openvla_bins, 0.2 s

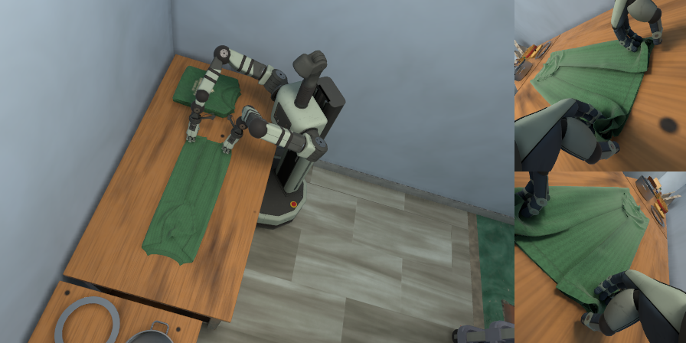R -338 -193 1955, -10 22 97, -33 91 -24, 34, tips 13 16 104, 18 63 105, 3 63 105, -11 62 102. L -159 -138 1958, -10 24 96, 61 -75 25, 35, tips 13 -16 105, 17 -64 106, 4 -63 105, -11 -62 103. Base. Camera 1693, 16 -46 -87

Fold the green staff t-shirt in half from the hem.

129 123 126 128 128 128 120 128 129 128 128 127 128 128 127 128 128 128 128 129 124 126 128 128 128 119 128 127 128 128 128 128 127 129 128 128 127 128 128 128 128
